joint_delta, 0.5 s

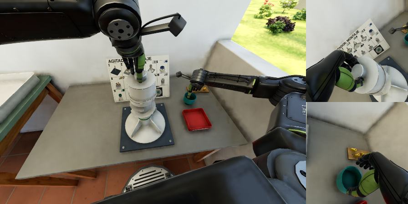R joints 86 64 -102 103 46 -76 95, 514 -396 88, 0 -1 -100, 71 -71 0, 72, tips 15 5 125, 21 92 126, 4 92 125, -12 92 122, -28 91 109. L joints 124 14 -90 106 87 -84 84, 410 -54 358, 0 0 -100, -99 17 0, 35, tips 16 -27 124, 21 -78 125, 4 -76 126, -12 -71 122, -27 -88 110. Torso joints 328. Camera 97 -22 581, 62 -16 -77, -25 -97 0

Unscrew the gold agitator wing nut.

R503502502510502496496481t500510499i500491500m500491500r500491500l500495501 L545495541426556460434485t503469488i500518496m500511496r500501500l500499500 T501
